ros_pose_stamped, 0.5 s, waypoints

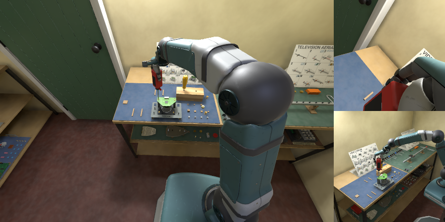R 563 346 282, -3 10 -99, 91 42 2, 34, tips -1 20 122, 22 65 125, 6 72 126. Base. Head 10 53. Camera 11 185 729, 59 11 -80, 18 -98 0
pose: {position: {x: 0.5633, y: 0.3459, z: 0.2821}, orientation: {x: -0.538, y: -0.841, z: -0.036, w: 0.040}}
gripper: {position: 0.0342}
thumb: {thumb_x: -0.0011, thumb_y: 0.0195, thumb_z: 0.1220}
index: {index_x: 0.0218, index_y: 0.0651, index_z: 0.1249}
middle: {middle_x: 0.0062, middle_y: 0.0723, middle_z: 0.1256}
base: {forward: 0.0000, left: 0.0000, turn_left: 0.000}
head: {pan: 0.177, tilt: 0.923}

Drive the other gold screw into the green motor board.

pose: {position: {x: 0.5625, y: 0.3476, z: 0.2715}, orientation: {x: -0.555, y: -0.829, z: -0.046, w: 0.055}}
gripper: {position: 0.0195}
thumb: {thumb_x: 0.0073, thumb_y: 0.0456, thumb_z: 0.1169}
index: {index_x: 0.0207, index_y: 0.0521, index_z: 0.1208}
middle: {middle_x: 0.0047, middle_y: 0.0603, middle_z: 0.1223}
head: {pan: 0.174, tilt: 0.923}
